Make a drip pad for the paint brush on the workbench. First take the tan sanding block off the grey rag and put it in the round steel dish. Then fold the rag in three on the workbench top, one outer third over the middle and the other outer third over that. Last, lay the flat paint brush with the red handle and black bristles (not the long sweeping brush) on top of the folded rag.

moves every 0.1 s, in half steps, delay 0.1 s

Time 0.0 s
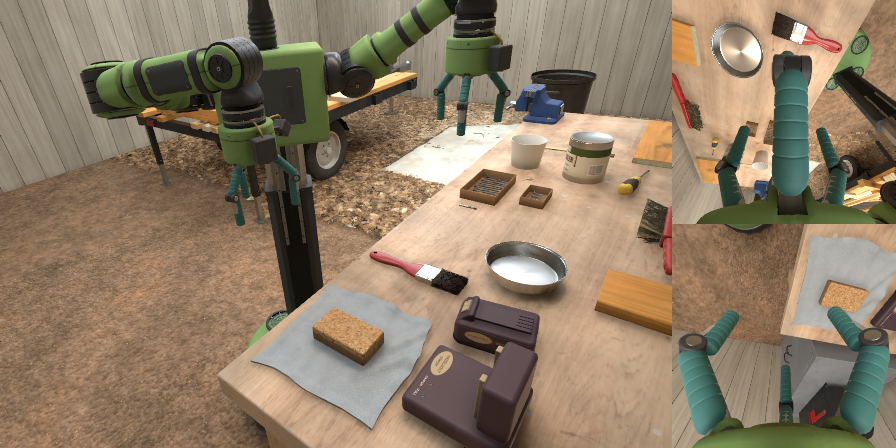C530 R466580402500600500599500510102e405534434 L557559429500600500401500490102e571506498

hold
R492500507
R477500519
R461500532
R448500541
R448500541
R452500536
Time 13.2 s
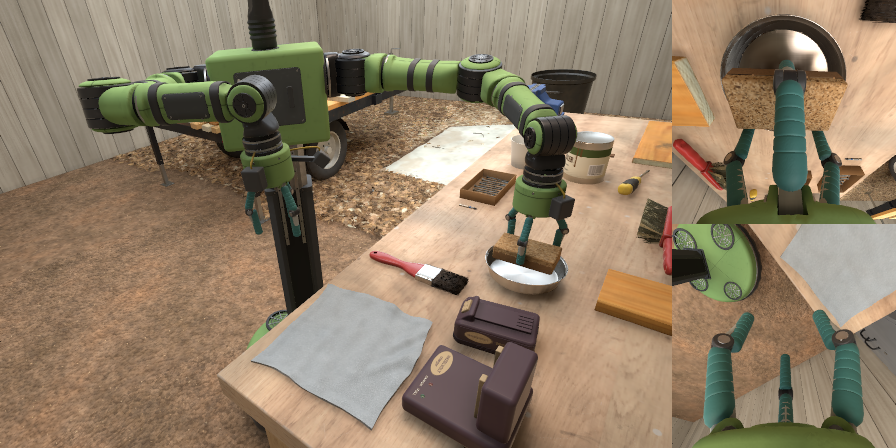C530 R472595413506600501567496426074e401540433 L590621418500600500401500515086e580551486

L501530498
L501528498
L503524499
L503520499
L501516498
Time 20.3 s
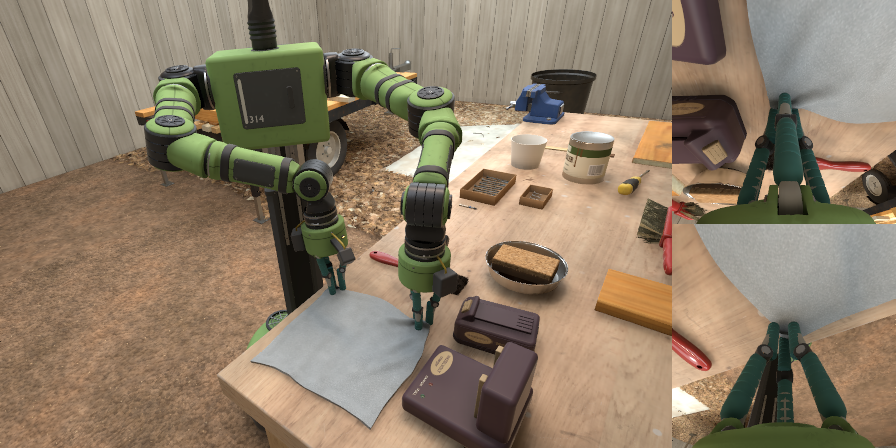C530 R494633414510599493446499416013e422560435 L532633387500600500400500505013e547560453

R494508490502500501500 L496508491501500498500
R494508490502500501495 L497508492501500498495
R492510489 L496508491
R492510489 L497508492
hold
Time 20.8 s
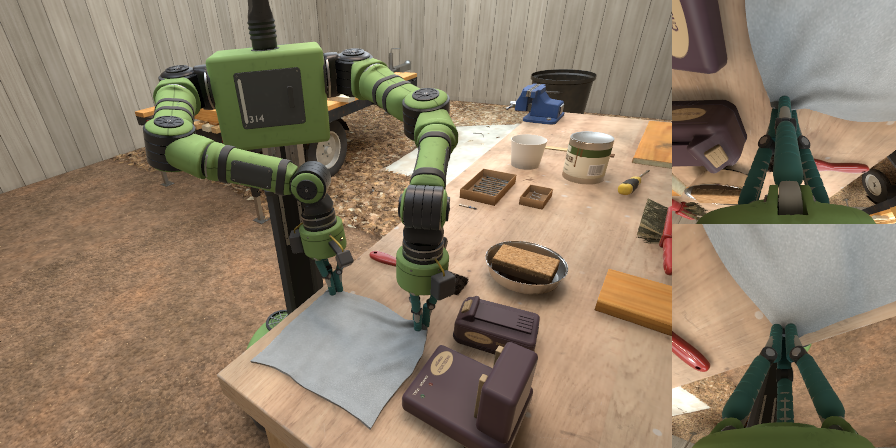C530 R493633413511599493446500416005e422560435 L531633385500600500400500505006e545560452

hold
L500508496
hold
hold
R506494505 L510492507
R515478519 L519476521
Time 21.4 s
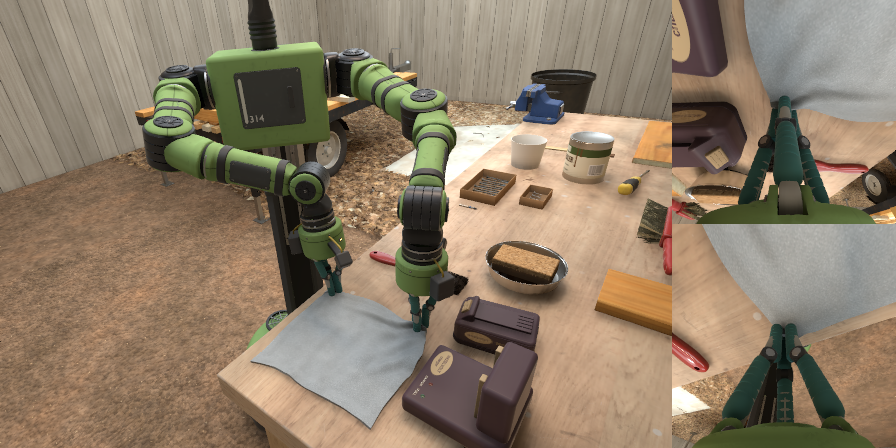C530 R493633413511599493446500416005e421560435 L531633385500600500400500505006e544561451

R532466539 L533464542
R546458555 L545458557e585462548
R553464568 L552462570
R555474573 L555474576
R549486566 L550484569
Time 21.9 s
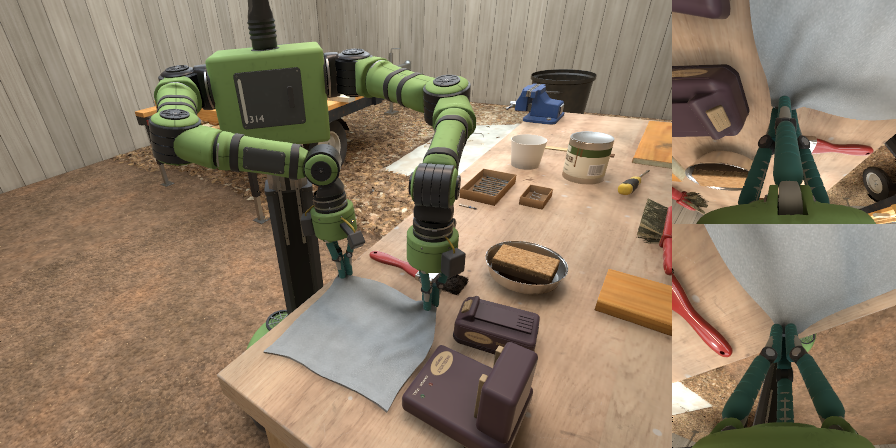C530 R500627421510599493446500416005e425557435 L538627394500600500400500505006e556556458

R542490553 L543490556
R521482524 L524484528
R500474496 L504476502
R477470466 L482476473
R463476445 L469484455
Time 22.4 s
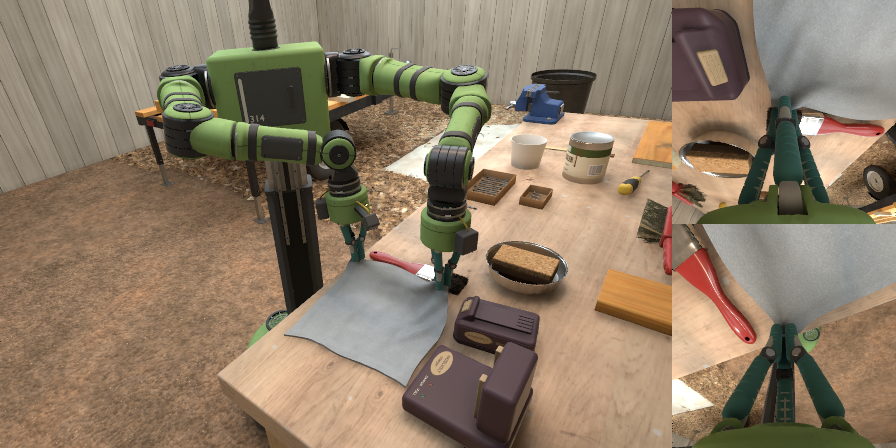C530 R505624428510599493446500416005e431555437 L544623401500600500400500505006e566553466

R456490432 L462498442
R455506430 L461512440
R460524434 L466526444
R466540444 L470536453
R473548457 L476540463
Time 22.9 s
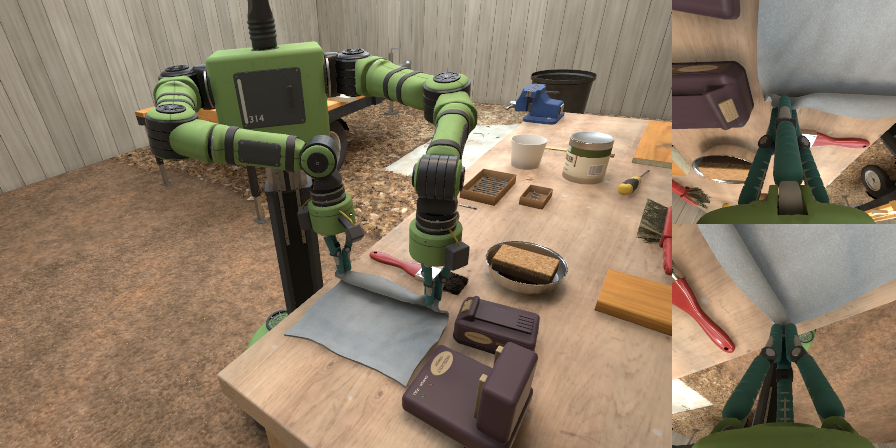C530 R497623415510599494446501416005e425554435 L537624391500600501400500505006e556554458

R480548469 L482538473
R489534483 L490526484
hold
hold
hold
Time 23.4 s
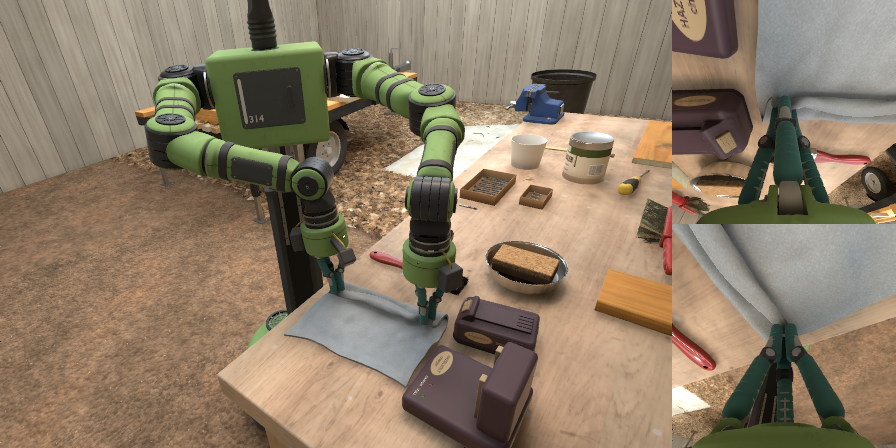C530 R494630410510599494446500416005e423559435 L534630386500600500400500505006e548558453

hold
R498502499500500500530 L500502500500500500529
hold
hold
L500500500
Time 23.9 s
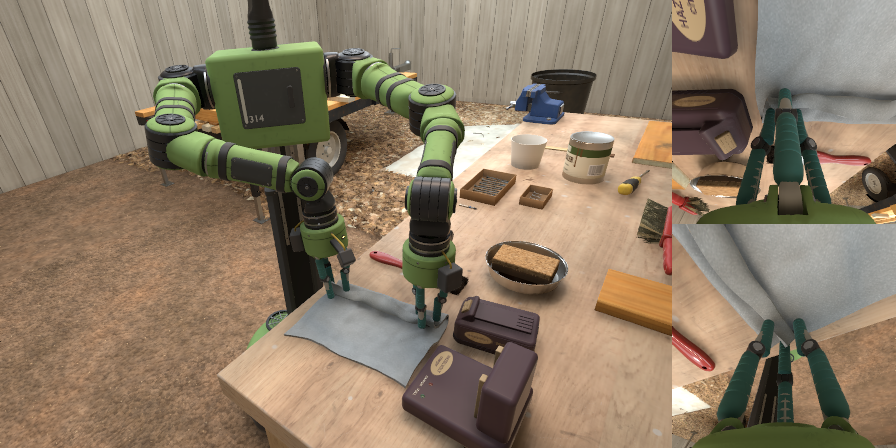C530 R494630410510599493446500416035e423559435 L534630386500600500400500505034e548558453

hold
hold
R498498495 L496498494
R491494486 L490496484
R485490477500500500504 L483490476500500500504
R480484469 L480484469
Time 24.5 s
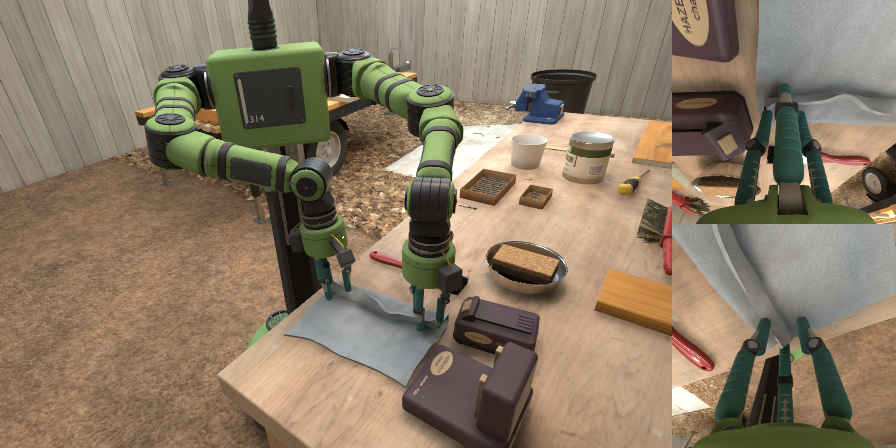C530 R493630409510599493446500416035e423559435 L533630385500600500400500505035e547559453

R479474467500500500507 L480472469500500500508
R480460469 L482460470
R482456473500506500500 L483454476497496501500
R487462477501514498500 L486456479496492500500
R486474479503526499500 L485466481493488501500
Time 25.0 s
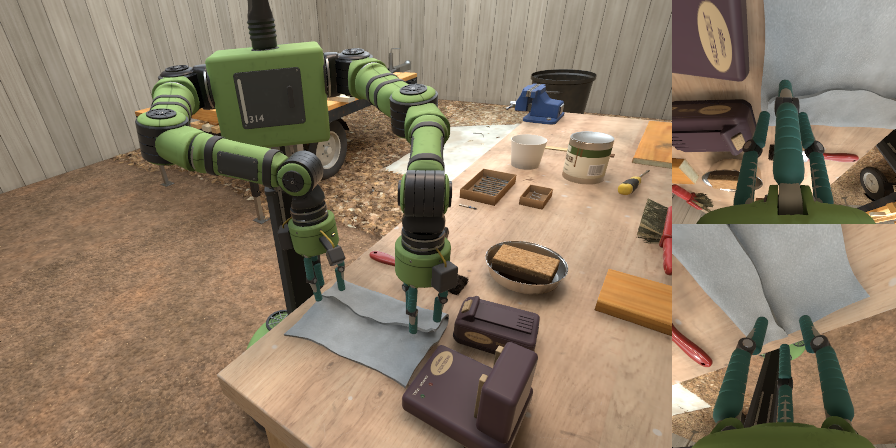C530 R490624404510599493445500417043e420556434 L530624380500600500400500505043e538557449

R483484476504536497500 L484476478488482501500
R482490473505542498500 L480488474486478502500
R481494472505546498500 L477494470481472502500e507490499
R481496472505548498500 L474496467481468502500
R481498472504550497500 L473498466479468502500
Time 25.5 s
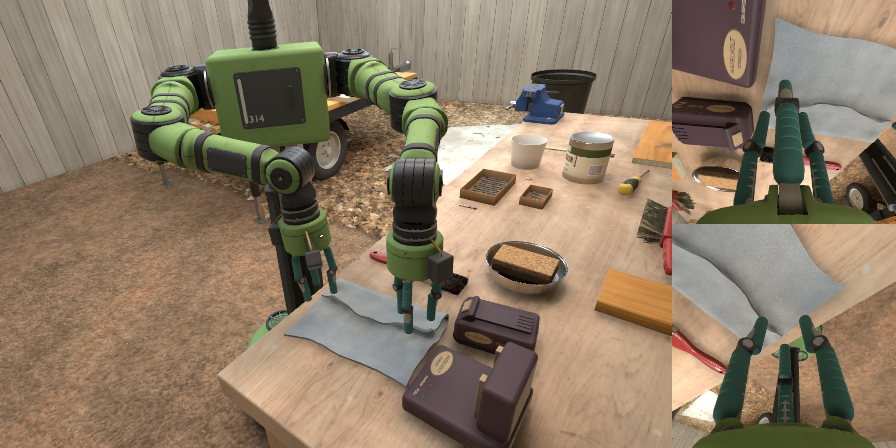C530 R486621399510599494426503433043e419554434 L526620375500600491400499491043e537555448

R481498472505550496500 L473498466479466502500
R481500472505550496500 L473500466479468502500
R481502472505548496500 L474500467479466502500
R479504471505548498500 L473500466479468501500
R479506471505548498500 L474502468481468502500
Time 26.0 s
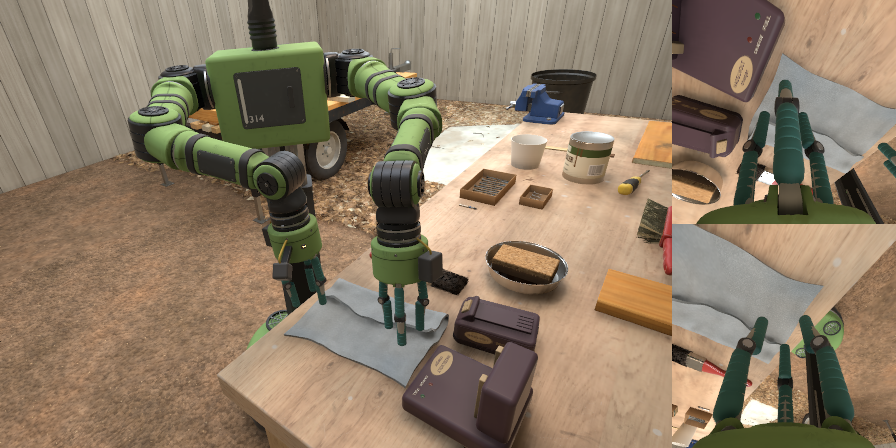C530 R483621393510599493408507461043e418554433 L521619368502597478405495469043e537554448

R479510471505548498500 L475504469481472502500
R482514475505546496500 L478510473483474502500
R483518476504544497500 L482518475486476502500
R486522479504538497500 L485528481488482501500
R487526482503532499500 L489536486491488500500
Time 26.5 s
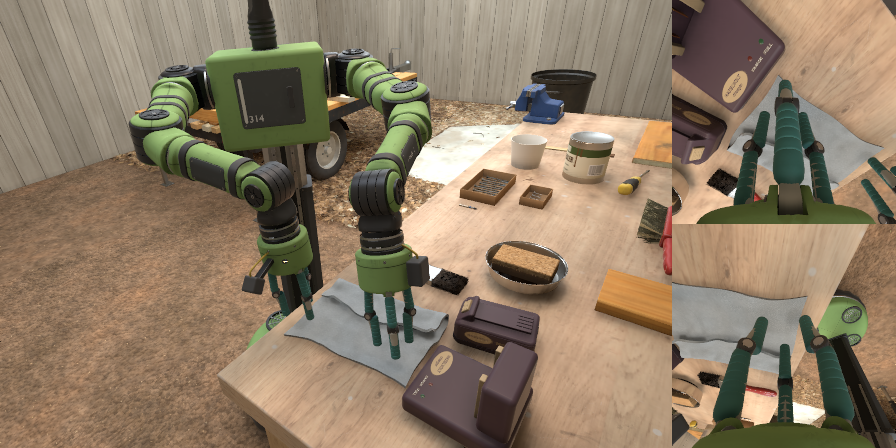C530 R479623388510599494401510492043e418556434 L516621363506594467413489453043e534555447

R491526486501522498500 L496534494
L499524497
hold
hold
hold
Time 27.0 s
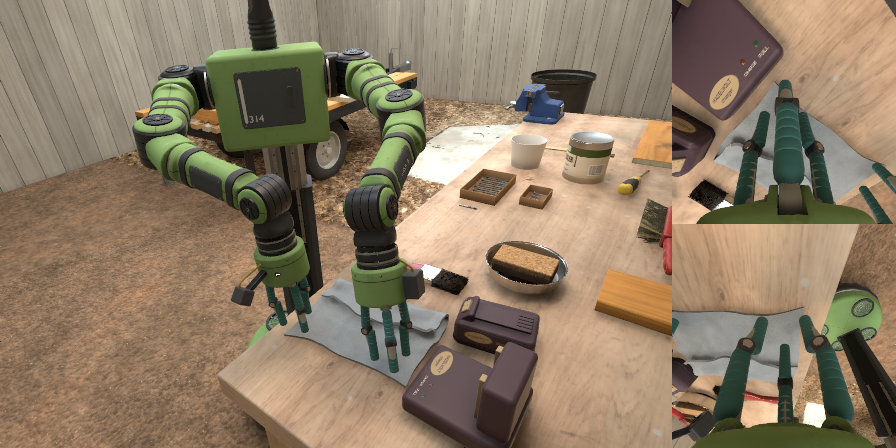C530 R477627386510599493401511504043e418558434 L515626361508593465414488450043e531558447

hold
R492512489 L491512486
R486524479 L486522475
R484534478 L483532476
R489536486 L489536483
R495526493500500500500
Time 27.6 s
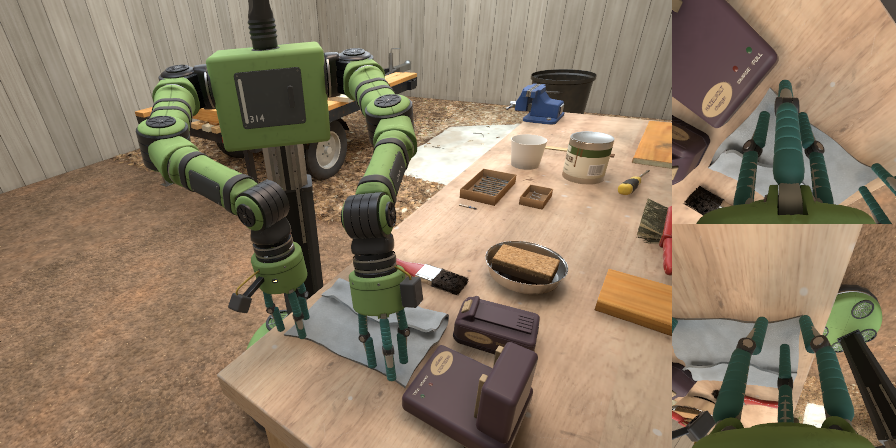C530 R476630384510599493401510504043e420560434 L514628359507593465414488450043e524561446

L501516498
hold
L502504501
hold
hold
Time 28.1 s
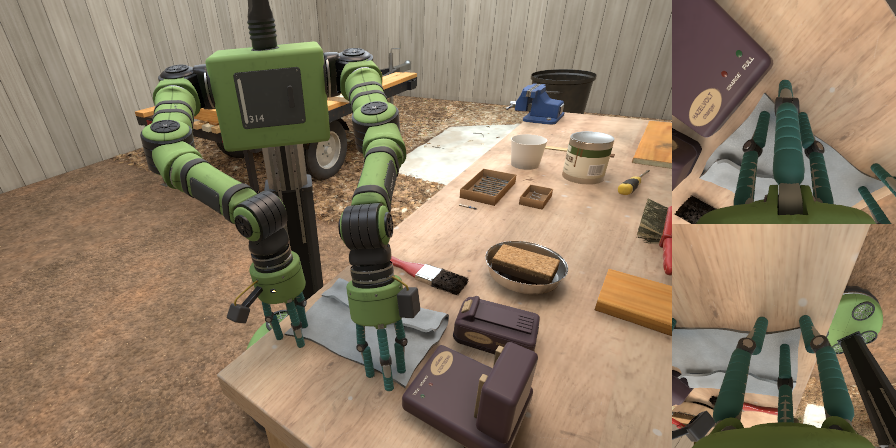C530 R475633383510599493401511504043e421562435 L513631358507593465414488450043e519563445

hold
R502504501500500500493 L504506502500500500494
R503504504500500500490 L505506503500500500488
R504506505 L509508505
R506506505500500500490 L510506503500500500492
R505506507 L511506505
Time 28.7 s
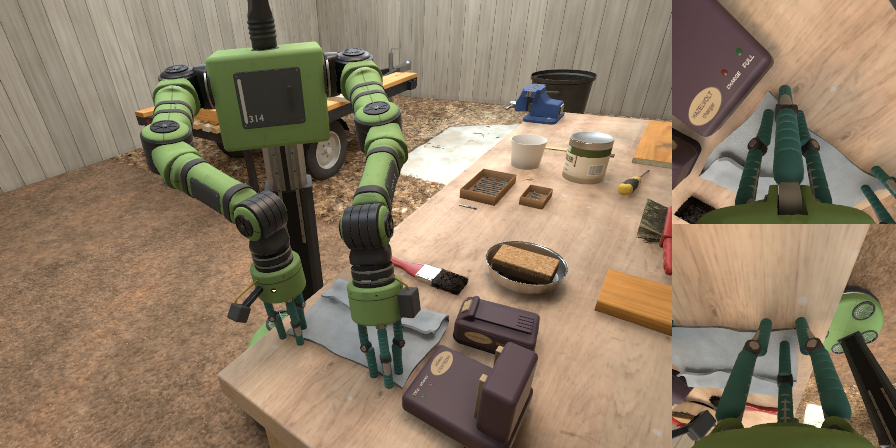C530 R475633384510599493401511504032e420562435 L513632358507593464414488450031e521563446

R505506507500500500495 L509506505502500501495
R505506507 L509506505
R505506507500500500495 L507506504502500501494
R505506507 L509508505
R505506507502500501495 L509508505500500500496
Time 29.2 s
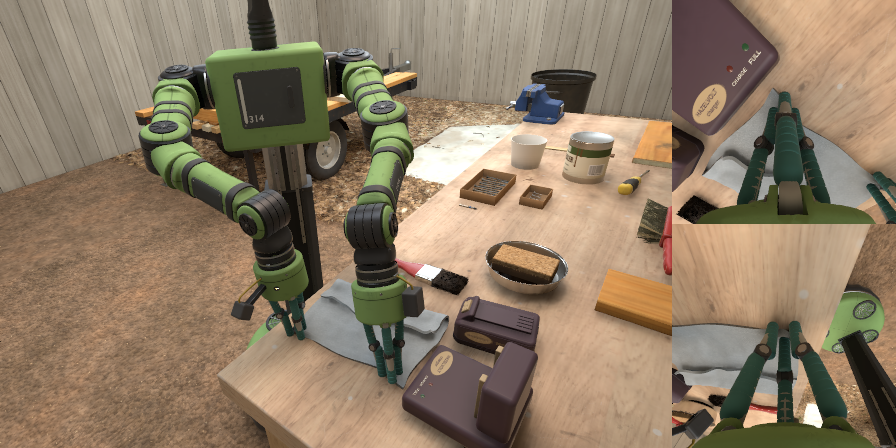C530 R477633385511599493401511504013e420562435 L515632359507593465414488450013e524563446

R505508507 L512508504
R505508507502500501495 L510508503500500500495
R505508507 L512508504
R505508507 L510508503
R504508506 L510508503
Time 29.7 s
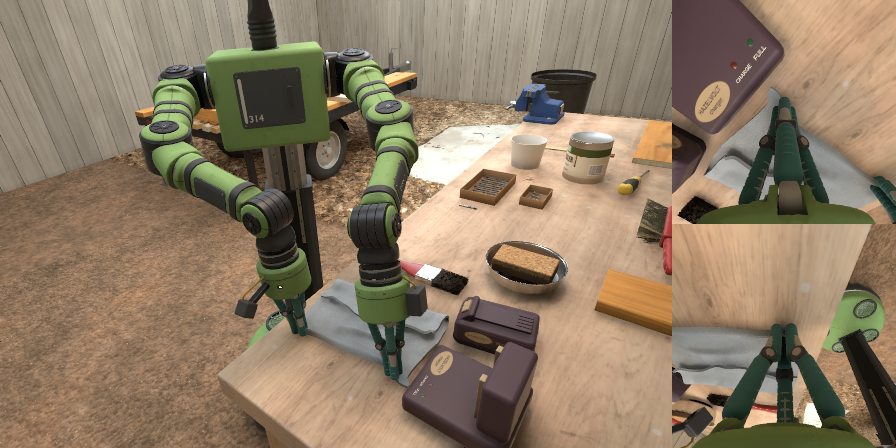C530 R478633386511599493401511504005e420562435 L516633360507593465414488450004e527563446

hold
hold
R499508502
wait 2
R503490508 L512490506
R508472515 L517468515e547466504
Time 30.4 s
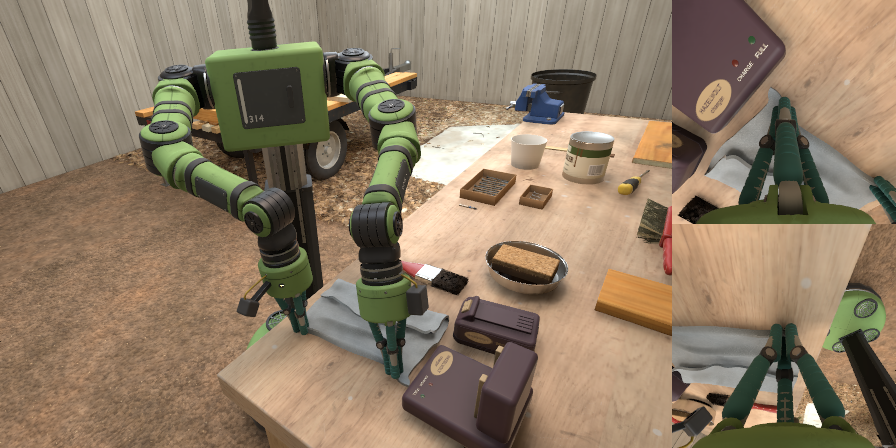C530 R478633387511599493401511504005e420562435 L517633360507593465414487450003e528563447

R515448523 L523444525
R522432532499500502500 L526424536
R526428545 L531420550
R532434555 L538426558
R538448562 L547444567
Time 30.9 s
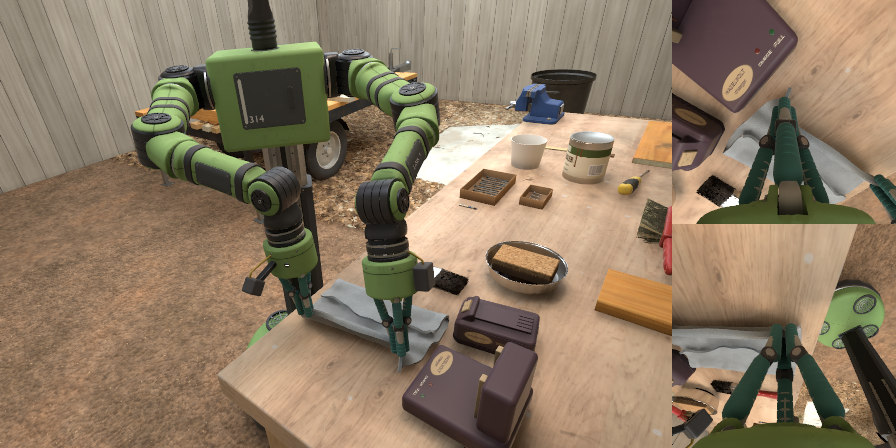C530 R481624391511599493401511504005e418557434 L520623365507593465414488450004e540555449

R543466569 L552464574
R546490573 L555488578
R545512575 L552510578
R542534567e524508506 L548536572
R535552559 L540554561
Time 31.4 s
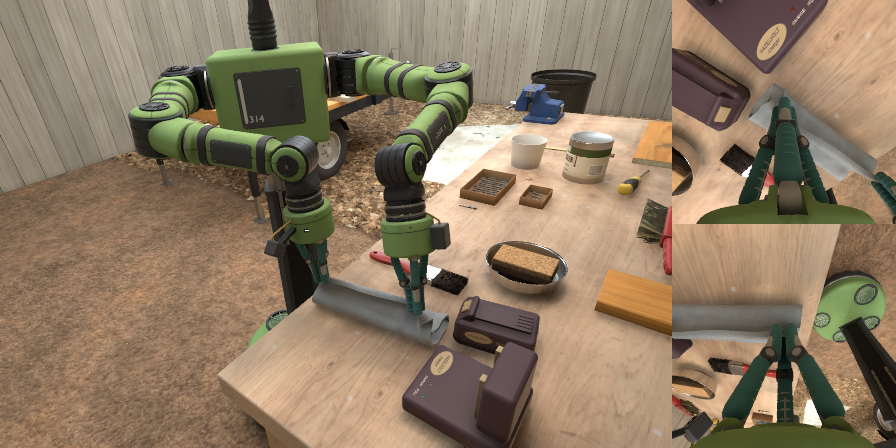C530 R489618404510599493401511504005e419553434 L529617379507593465414487450004e558550459

R527558543 L533562546
R519556532 L524558532e522516523
R511540519 L515540519
L509522509
hold
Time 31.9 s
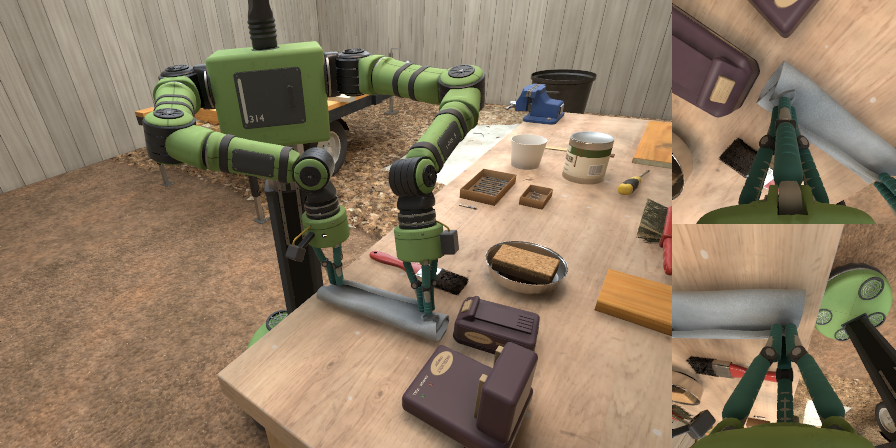C530 R495627413510599493401510504005e423556435 L535627389507593465414488450004e565553466

R499504502
hold
hold
hold
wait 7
R498502499500500500529 L503498499500498500531
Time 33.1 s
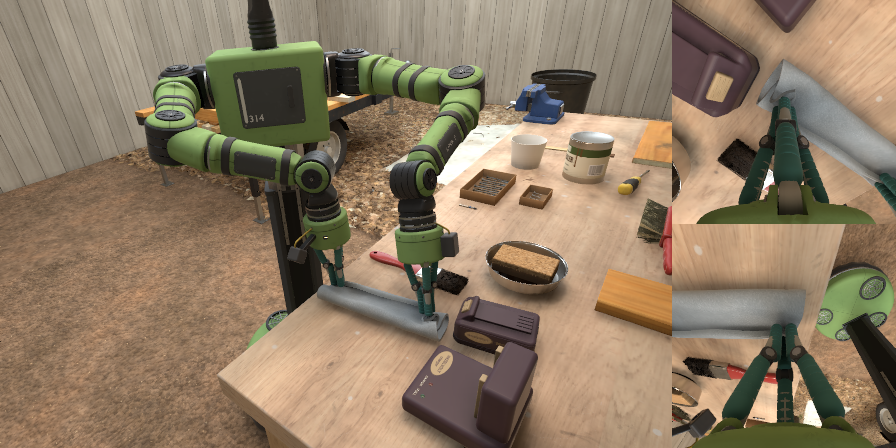C530 R495628413510599493401511504005e423557435 L535628389507593465414488450004e565553466

hold
hold
hold
hold
L500500500
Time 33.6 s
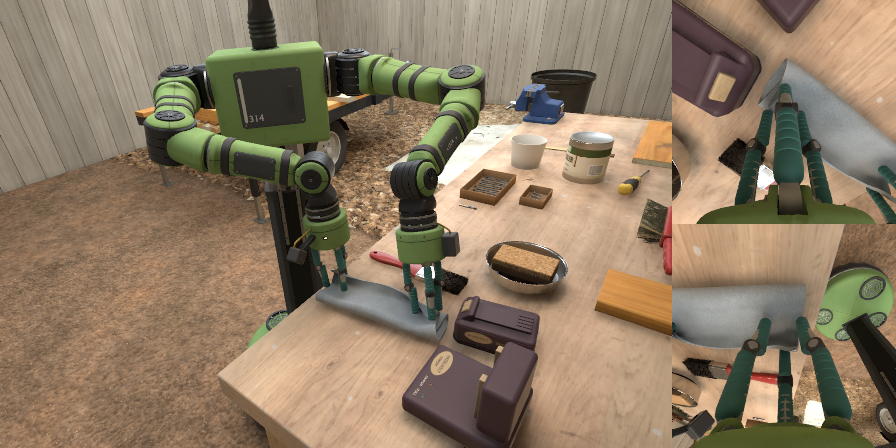C530 R495629413510599493401511504035e423557435 L535628389507593465415488449035e565553466

R503500504 L501500503
R507496513 L508498511
R514492521500500500504 L514494521500500500504
R519484528 L519486528
R522476532500500500505 L520476531500500500505
R519464532 L520462531
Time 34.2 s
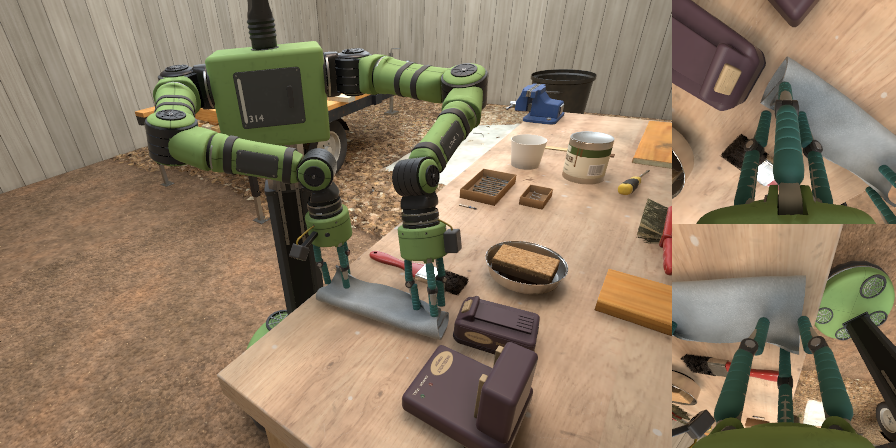C530 R497628416510599493401511504039e424557435 L537628391507593465415488449039e568553468

R513454527 L516448526500502500516
R494452520502500501500 L510430521
R475456514503500504500 L502420519503506499511
R455462508 L491430527505512498500
R443464506503500504500 L483450541511522497500
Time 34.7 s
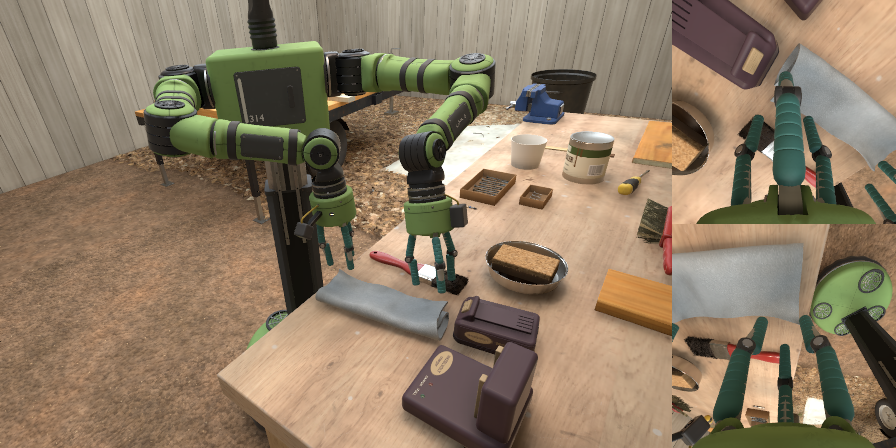C530 R498620421510599494401510504043e424552435 L540617396507593465414487450065e573548474

R435468509504500505500 L474474559515530497500e512476520
R430468509504500506500 L471490570518538496500
R427472512504500506500 L469500578520542497500
R425472511504500506500 L468504580521542498500
R423472510504500506500 L468504580521542498500
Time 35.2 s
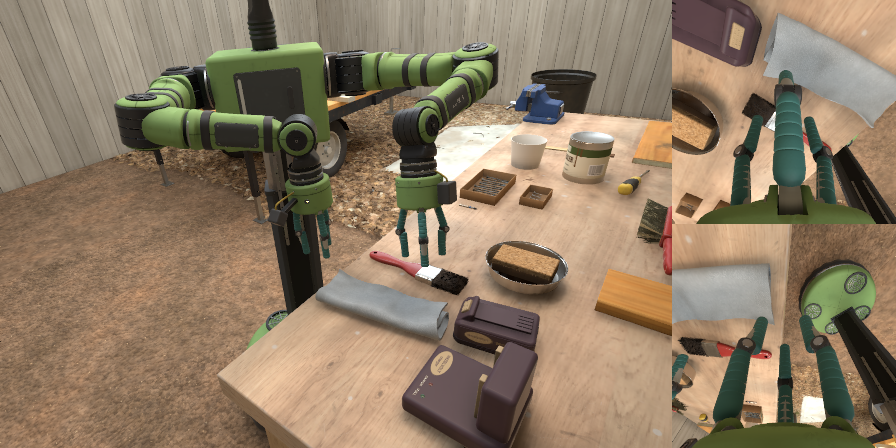C530 R486613422507600495400507504043e413548433 L535611407503596472406494467065e575544478

R423474510504500506500 L468504580522544496500
R426474509504500505500 L468504580521544495500
R429476511504500505500 L468506580521544495500
R435476509504500505500 L468512580521544498500
R442480508504500506500 L470524577521542498500
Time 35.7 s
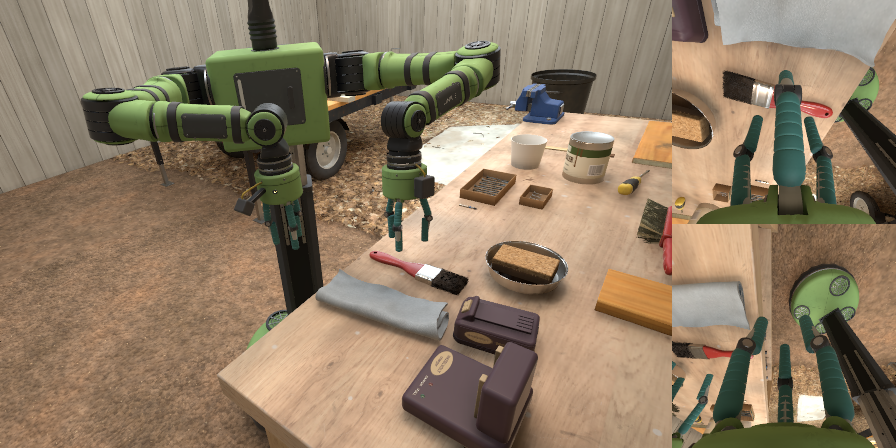C530 R471608424504600497400504505043e400544433 L529612423500599486400499495065e577544481

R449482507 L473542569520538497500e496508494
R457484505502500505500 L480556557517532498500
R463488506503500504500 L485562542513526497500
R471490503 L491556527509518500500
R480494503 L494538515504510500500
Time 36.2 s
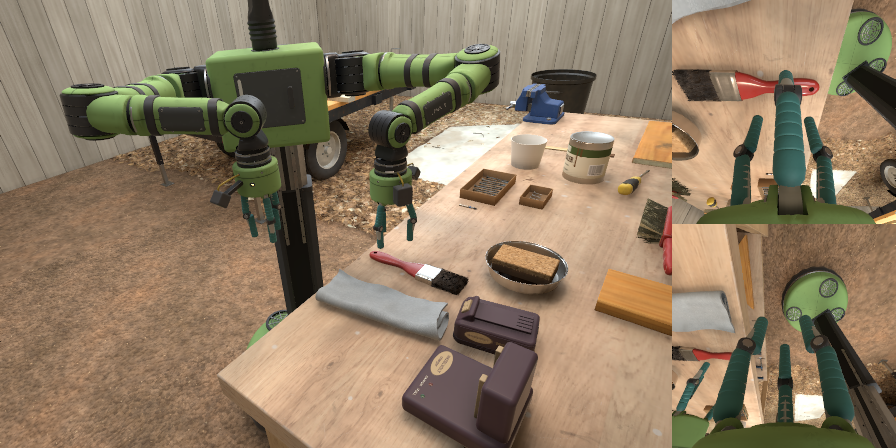C530 R461604426501600499400501505043e391542434 L524619436500600498402500520065e577546480

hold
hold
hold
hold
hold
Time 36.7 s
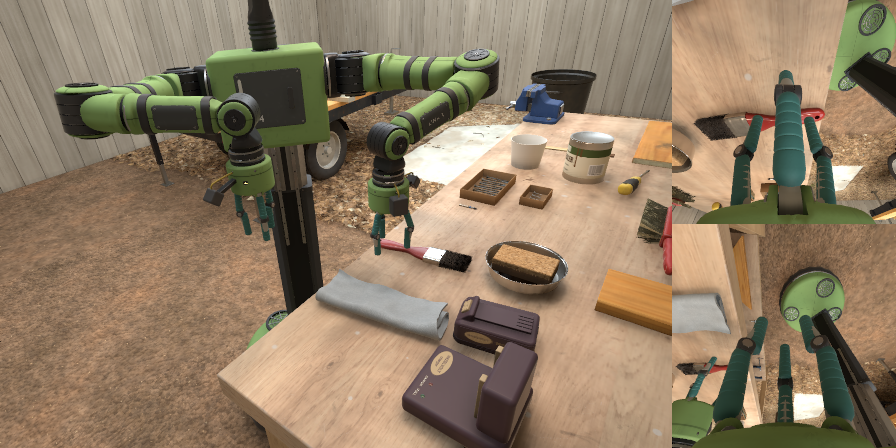C530 R459604426500600500400500505043e389542435 L524624438500600500403500525065e576548479

L506500519500494500500
L512500538500490500500
L520500557500484500500
L522500566500482500500
L522500563500482500500
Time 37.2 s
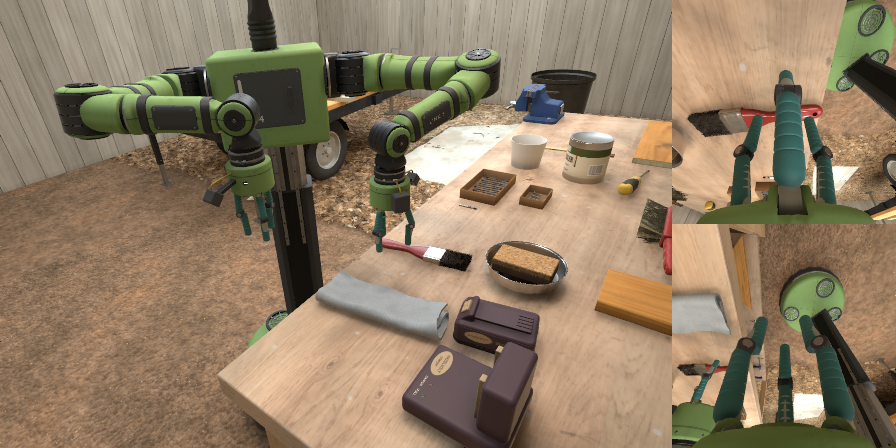C530 R459604426500600500400500505043e389542435 L525624442500600500402500521065e579548483

L517500554500486500500
L511500535
hold
hold
hold
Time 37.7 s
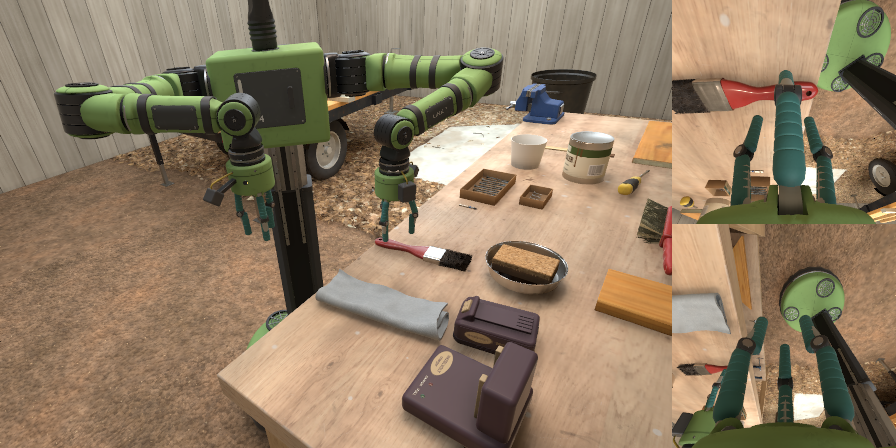C530 R459604426500600500400500505043e389542435 L528624451500600499401500512065e583549492

hold
L505520498
L508540497
L508552497e497510492
L505550498
L503534499
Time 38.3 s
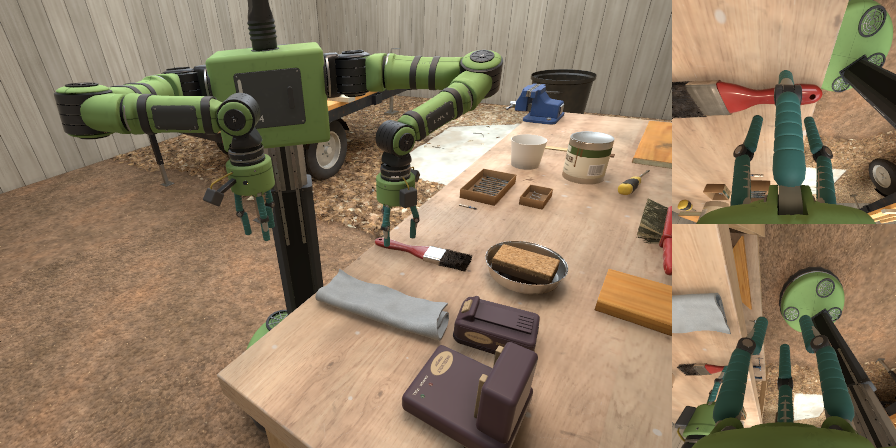C530 R459604426500600500400500505043e389542435 L529628451500600500401500512065e583551492

hold
hold
R500500500 L500502500500500500488
hold
hold
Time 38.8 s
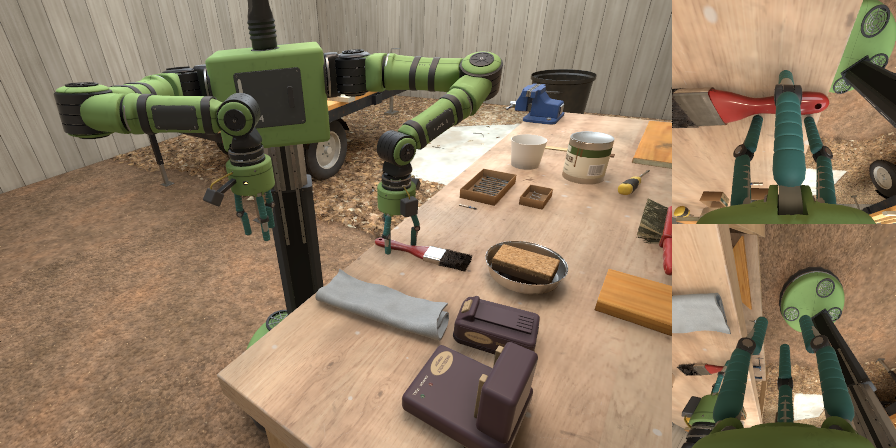C530 R459604426500600500400500505043e389541435 L530633451500600500401500512064e582551491

hold
L500500500500500500472
hold
hold
hold
